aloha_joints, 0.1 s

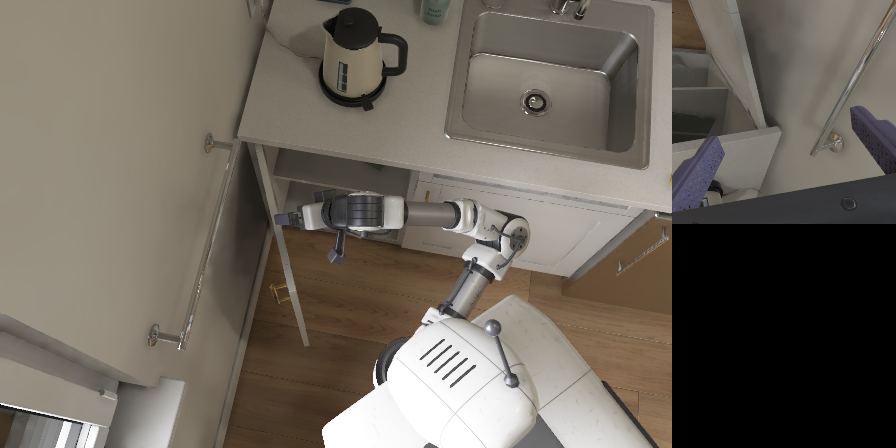R joints 73 93 -44 129 -77 92 -102, 625 -15 1159, 54 27 -80, 18 89 42, 110. Torso joints 607. Camera 158 211 2470, 30 -19 -94, -56 -83 -1
[1.282, 1.620, -0.764, 2.254, -1.352, 1.605, -1.775, 1.00, 0.607]

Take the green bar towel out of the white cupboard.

[1.384, 1.636, -0.834, 2.296, -1.428, 1.620, -1.878, 1.00, 0.607]
